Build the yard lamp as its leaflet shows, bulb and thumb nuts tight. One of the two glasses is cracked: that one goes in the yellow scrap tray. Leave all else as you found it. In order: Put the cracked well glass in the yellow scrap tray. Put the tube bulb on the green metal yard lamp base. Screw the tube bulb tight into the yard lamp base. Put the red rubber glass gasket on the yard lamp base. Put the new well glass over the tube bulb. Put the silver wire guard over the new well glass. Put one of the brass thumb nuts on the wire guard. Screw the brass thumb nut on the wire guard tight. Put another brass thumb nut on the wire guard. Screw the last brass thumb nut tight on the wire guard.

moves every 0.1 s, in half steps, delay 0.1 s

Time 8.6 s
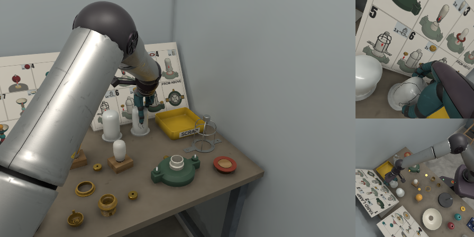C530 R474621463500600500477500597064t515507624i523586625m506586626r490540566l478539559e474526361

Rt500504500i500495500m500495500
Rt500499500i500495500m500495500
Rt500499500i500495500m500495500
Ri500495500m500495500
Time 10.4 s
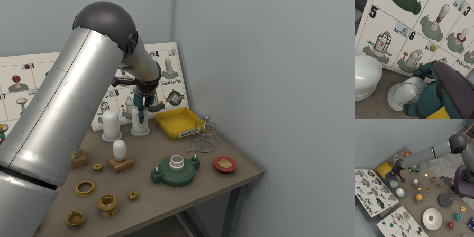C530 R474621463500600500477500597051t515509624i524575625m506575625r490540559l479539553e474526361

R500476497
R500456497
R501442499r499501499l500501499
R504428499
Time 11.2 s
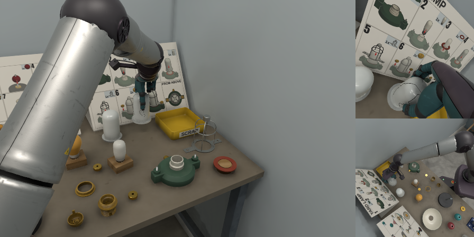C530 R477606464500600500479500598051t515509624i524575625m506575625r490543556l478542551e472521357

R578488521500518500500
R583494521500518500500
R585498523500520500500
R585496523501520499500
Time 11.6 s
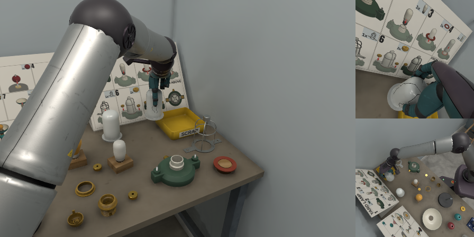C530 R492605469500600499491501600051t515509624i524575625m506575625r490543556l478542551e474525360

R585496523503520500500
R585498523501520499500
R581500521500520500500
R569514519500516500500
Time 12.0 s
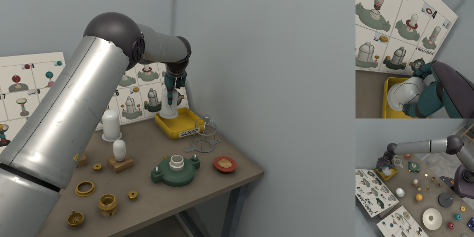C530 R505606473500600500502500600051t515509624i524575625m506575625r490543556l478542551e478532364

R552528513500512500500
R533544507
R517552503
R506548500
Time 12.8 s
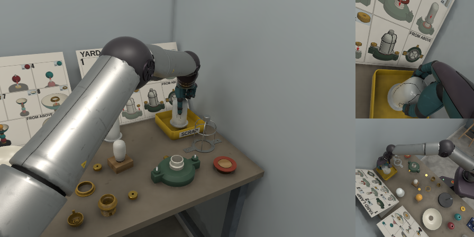C530 R511617475500600500506500600051t515509624i524575625m506575625r490543556l478542551e481541368

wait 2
R500498497
R500500497
R501502499
R501504499
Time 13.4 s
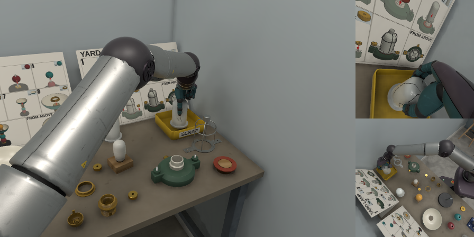C530 R511618475500600500506500600051t515509624i524575625m506575625r490543556l478542551e481541368

R501506499
R500506497
R500504497t502517499i498492499m500493499
R501504496
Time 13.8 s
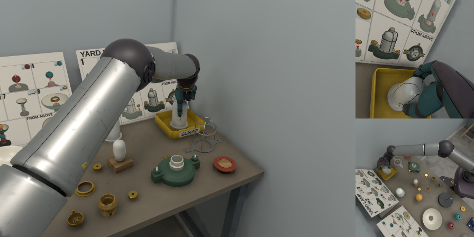C530 R511619475500600500506500600051t516509624i524576626m506575626r490543556l478542551e481542368

R501504496
R501506496
R500504497
R500504497
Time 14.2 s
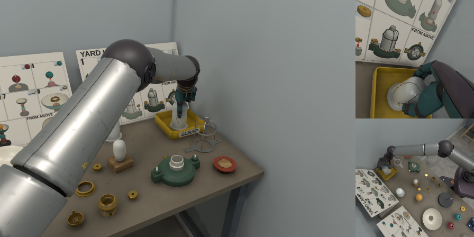C530 R511620475500600500506500600051t516509625i524576626m506575626r490543556l478542551e481542368

R501506499
R500498497
hold
R500496497
Rt500516499m500492498
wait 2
Rt499515499m500493498
R500498497t500507499i500496499m500496499
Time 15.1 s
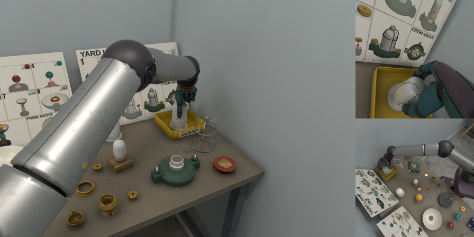C530 R511620475500600500506500600051t516509625i523576626m506575626r490543556l478542551e481542368

Rt501500500i500501500m500501500
Rt501498500i500503500m500503500
Rt500496500i500505500m500505500
Rt500490500i500515500m500517500r500498502l500499502
Rt499484499i500520499m500521499r500499504l500499503
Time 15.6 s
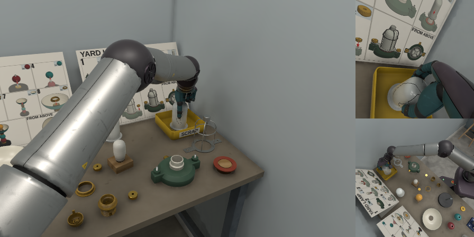C530 R511620475500600500506500600063t516504624i524582626m507582626r490543556l478542551e481542368

Rt499490500i500516500m500517499r500497505l501498506
Rt499497500r500499506l501499503
Ri500502500m500502500
Rt500502500r500500504l500500502
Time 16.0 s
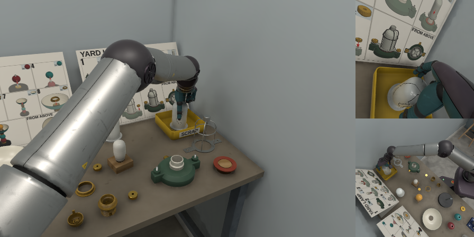C530 R511620475500600500506500600089t515494624i524598626m507598625r490540562l478540556e481542368

Rr500500502
Rr500500502
Rl500500502
Rr500500501
hold
Rl501499501
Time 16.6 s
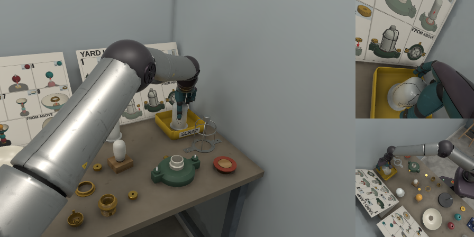C530 R511620475500600500506500600088t515495624i524598625m507598625r490540566l478540559e481542368

R501496499
R501484499
R501468499
R500444497
R500424494503500500500
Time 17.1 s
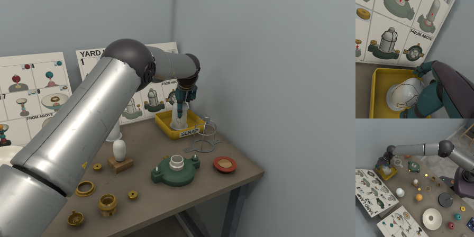C530 R511615475500600500506500600088t515495624i524598625m507598625r490540566l479539560e481541368

R496410490
R490408482
R473428462
R458452441500498500500
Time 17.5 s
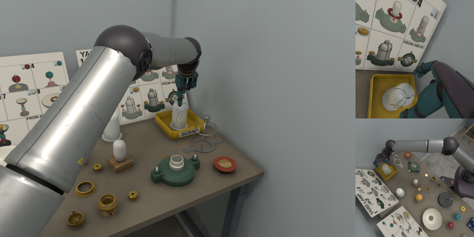C530 R510603473500600501506499600088t515495624i524598625m507598625r490540566l479539560e479532364

R444476421499496501500
R437488411
R432496404500494500500
R429498401
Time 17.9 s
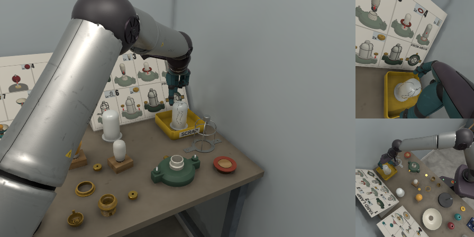C530 R500600459500600501504499600088t515495624i524598625m507598625r490540566l479539560e475517353

R429500401500494500500
R429500401
R429502401499494501500
R429500401
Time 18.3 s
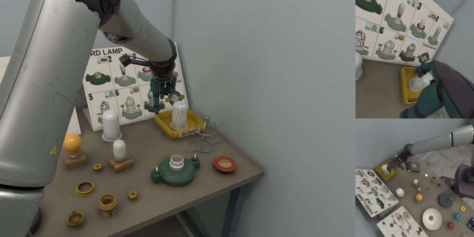C530 R487600442500600501501499600088t515495624i524598625m507598625r490540566l479539560e470506340

R431500399499494501500
R431500399
R431508402499496499500
R432516407
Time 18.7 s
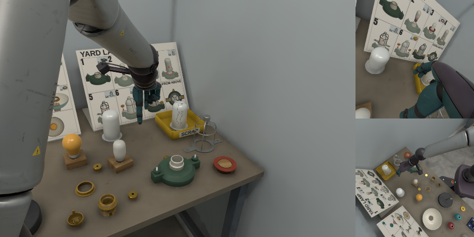C530 R475601426500600501499499600088t515495624i524598625m507598625r490540566l479539560e465499328

R437524416
R445528428499498501500
R456526442
R470520456
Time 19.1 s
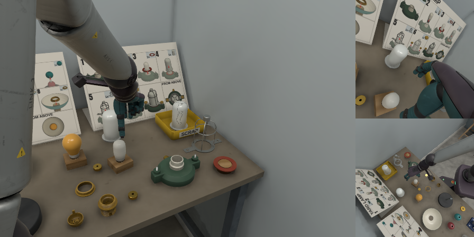C530 R467605415500600501498499600088t515495624i524598625m507598625r490540566l479539560e461496321

R482512473
hold
R497500494
hold
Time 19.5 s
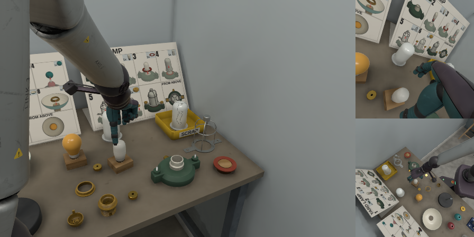C530 R465606412500600500498500600088t515495624i524598625m507598625r490540566l479539560e461495320

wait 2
Rt500499500i499501500m499492499
Rt500497500i496504500m498468490
Rt500494499i493506499m499454473
Rt500494499i493505499m500457459
Ri497503499m499478462
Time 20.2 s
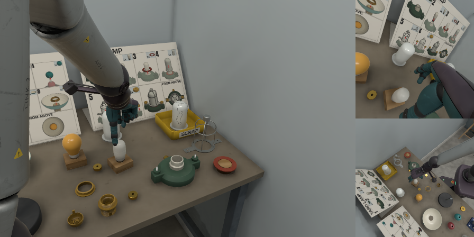C530 R465606412500600500498500600073t515490624i519602625m506554600r490540566l479539560e461495319

Ri496503498m500490476
Ri498502499
Rm501498496
hold
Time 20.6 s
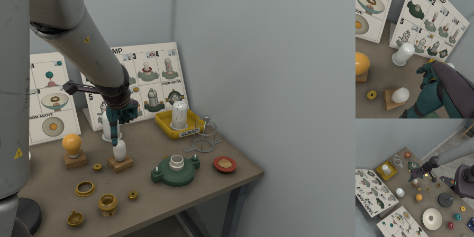C530 R465606412500600500498500600071t515488623i516605624m506544576r490540566l479539560e461495319

hold
Rm500500499
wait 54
R500504497t500502501i500498501
R500510497t500504501i500492501
R500520497t500505501
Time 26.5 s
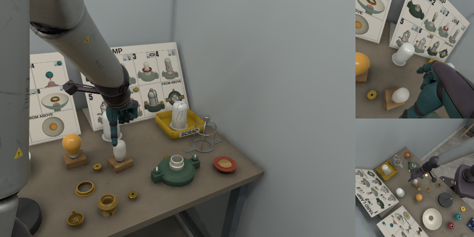C530 R465607412500600500498500600068t515489623i515603625m506543574r490540566l479539560e461496320

R500530497t500511501i500492501
R501538496t500512500i500493500
R501544496t500503501i500496501
R503544497t500501500i500493501m500500499r500500499l500500499
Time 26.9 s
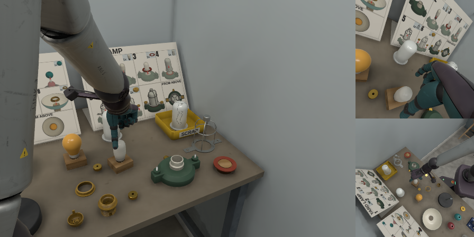C530 R465612412500600500498500600052t515501626i516593625m506543574r490540566l479539560e464497323

R500540497t500500498i500493500m500501500r500500501l500501500
R500532497t500507499i500490500m500500501l500500501
R501522496t500507499i500498499m500500501r500500501l500500501
R501512496t500509500i500497500
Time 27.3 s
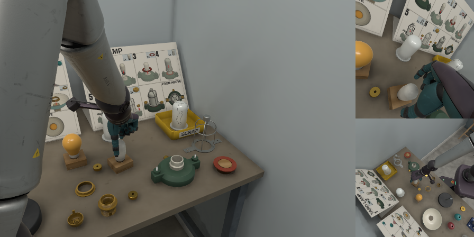C530 R465618412500600500498500600045t515504625i516584626m506544575r490540567l479539560e468500327

Rt500503500i500495500m500500499r500500499l500500499
Rt500503500i500497500
Ri500498500
Rt500508499i500493499m500500498r500500498l500500499
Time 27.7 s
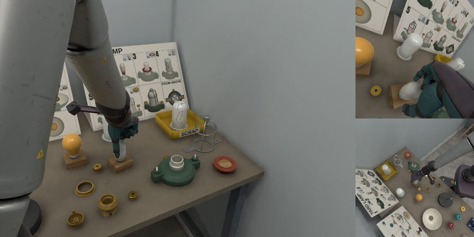C530 R465619412500600500498500600038t515509625i516581626m506544574r490540566l479539559e469500328

Rt500501500i500499500m500500501r500500501l501500500
Rt500503500i500496500m500500501r500500501l500500501
Rt500504500i500496500
Rt500504500
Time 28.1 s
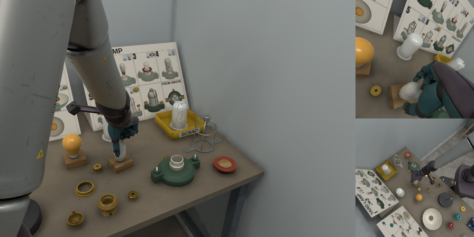C530 R465619412500600500498500600031t515514624i516576625m506544574r490540566l479539560e469500328

Rt500504500i500495500
Rt500504500i500496500
Rt499504500i499496500
Rt499504500i499496500
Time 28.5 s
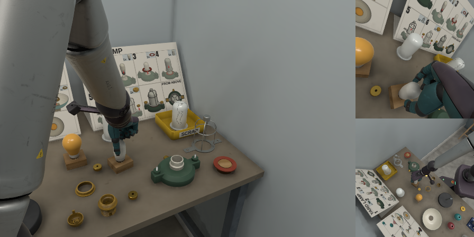C530 R465619412500600500498500600022t515519624i515570625m506544574r490540566l478539560e469500328

Rt500504500i500496500
Rt500505500i500495500
Rt500505500i500495500
Rt500503499i500496499r500500499l501500499
Rt501507499i501492498m500500497r500500497l501500497
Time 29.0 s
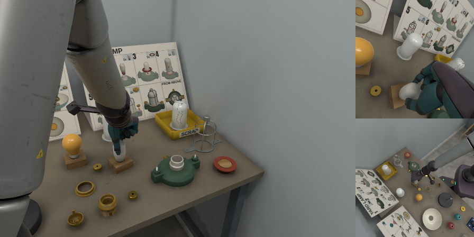C530 R465619412500600500498500600019t515522625i515568626m506544574r490540566l478539560e469500328

Rt501510498i502490497
Rm500500497r500500497l501500497
Rt501512498i501489498m500500497r500500497l500500497
Rm500500497r500500497
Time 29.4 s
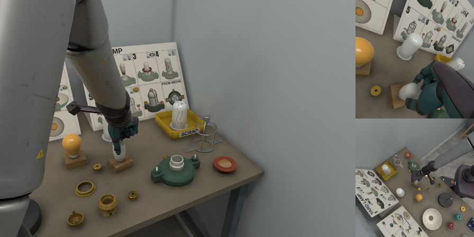C530 R465619412500600500498500600018t515522624i516567625m506544571r490540563l479539557e469500328

Ri501489497m500500497r500500497l500500498
R501492499m500500497r500500497l500501498
R501482499i502488497m500500497l500501498
R501466499t501512497m500500497r500501497l500501498
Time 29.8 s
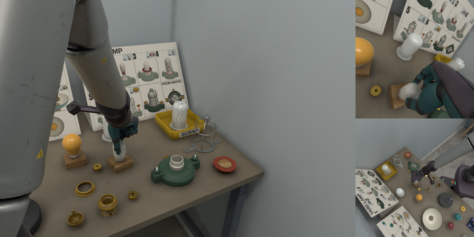C530 R465619412500600500498500600017t515522625i515566625m506544567r490540559l479540553e468500327

R500454497
R500442497m500500497l500501498
R500434497m500501498r499501499
R504432496
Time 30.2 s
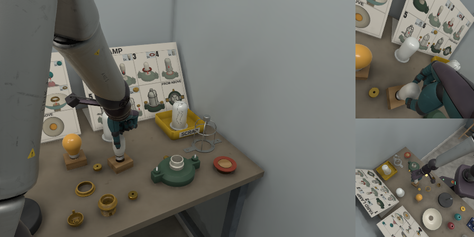C530 R465610412500600501498499600017t515523624i515567626m506544563r490541557l478541551e463497322

R511438494
R527450493r500502499e479490470
R541466490
R552480490
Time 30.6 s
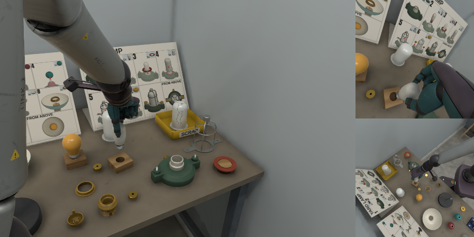C530 R468602411500600500498500600018t515523624i515567626m506545563r490543556l478541551e460494316

R562490489
R568496489
R569498487
R571500489
